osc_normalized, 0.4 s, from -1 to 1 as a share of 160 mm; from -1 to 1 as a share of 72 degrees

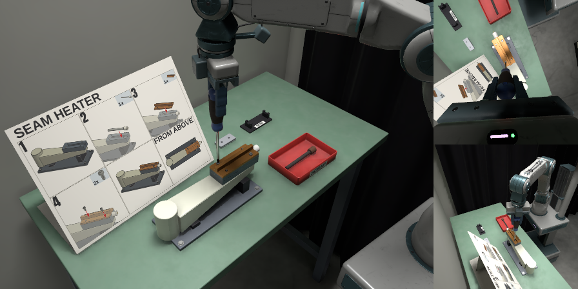R 472 343 275, 0 0 -100, -96 27 0, 31. Camera -62 712 730, 62 -43 -66, -57 -82 -1

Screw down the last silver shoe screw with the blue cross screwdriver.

[0.000, 0.001, 0.046, 0.000, -0.001, -0.073, 0.61]
